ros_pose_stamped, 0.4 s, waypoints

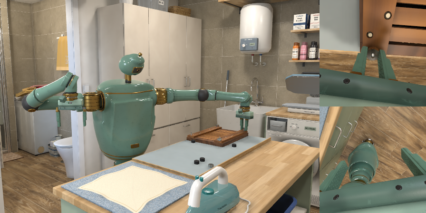R 267 -420 212, 0 0 -100, -50 -87 0, 110. L 401 721 62, 0 0 -100, -100 -9 0, 22. Base. Camera 1646 -877 497, -81 58 -14, 58 81 0
right_pose: {position: {x: 0.2675, y: -0.4199, z: 0.2122}, orientation: {x: 0.966, y: -0.259, z: 0.000, w: 0.001}}
right_gripper: {position: 0.1100}
left_pose: {position: {x: 0.4007, y: 0.7210, z: 0.0620}, orientation: {x: 0.738, y: -0.674, z: 0.000, w: 0.001}}
left_gripper: {position: 0.0222}
base: {forward: 0.0000, left: 0.0000, turn_left: 0.000}

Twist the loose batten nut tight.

right_pose: {position: {x: 0.2674, y: -0.4205, z: 0.2119}, orientation: {x: 0.966, y: -0.259, z: 0.000, w: 0.000}}
left_pose: {position: {x: 0.4006, y: 0.7206, z: 0.0617}, orientation: {x: 0.340, y: -0.940, z: -0.001, w: 0.001}}
left_gripper: {position: 0.0000}
base: {forward: 0.0000, left: -0.0001, turn_left: 0.001}
